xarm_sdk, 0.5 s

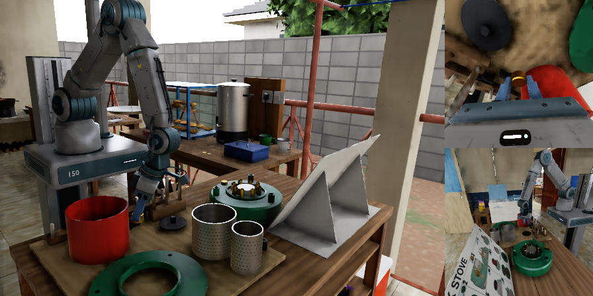R 444 -4 874, -24 -24 -94, 70 -71 0, 33. Camera 1156 -418 1279, -67 70 -26, 72 69 2
arm.set_servo_cartesian([444.1, -4.2, 874.5, 179.8, 20.1, 44.7])
arm.set_gripper_position(255)

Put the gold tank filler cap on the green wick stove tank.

arm.set_servo_cartesian([444.6, -0.1, 928.7, 179.8, 20.0, 51.7])
arm.set_gripper_position(209)
